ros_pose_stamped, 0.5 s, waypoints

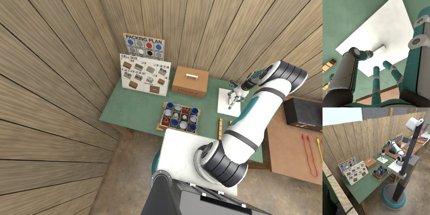R 632 -261 85, -1 1 -100, -2 -100 -1, 36, tips 0 -26 147, 113 -37 129, 15 21 147, -15 21 147, -113 -36 129. Base. Camera 3 199 966, 41 10 -90, 24 -97 0
pose: {position: {x: 0.6320, y: -0.2613, z: 0.0850}, orientation: {x: -1.000, y: 0.009, z: 0.003, w: 0.005}}
gripper: {position: 0.0359}
thumb: {thumb_x: 0.0000, thumb_y: -0.0257, thumb_z: 0.1465}
index: {index_x: 0.1128, index_y: -0.0368, index_z: 0.1292}
middle: {middle_x: 0.0154, middle_y: 0.0212, middle_z: 0.1469}
ring: {ring_x: -0.0148, ring_y: 0.0213, ring_z: 0.1470}
little: {little_x: -0.1128, little_y: -0.0364, little_z: 0.1293}
base: {forward: 0.0000, left: 0.0000, turn_left: 0.000}

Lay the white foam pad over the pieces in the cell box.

pose: {position: {x: 0.6373, y: -0.2644, z: 0.0258}, orientation: {x: -1.000, y: 0.009, z: 0.002, w: 0.001}}
gripper: {position: 0.0360}
index: {index_x: 0.1128, index_y: -0.0367, index_z: 0.1293}
middle: {middle_x: 0.0155, middle_y: 0.0212, middle_z: 0.1469}
ring: {ring_x: -0.0143, ring_y: 0.0207, ring_z: 0.1466}
little: {little_x: -0.1127, little_y: -0.0363, little_z: 0.1294}
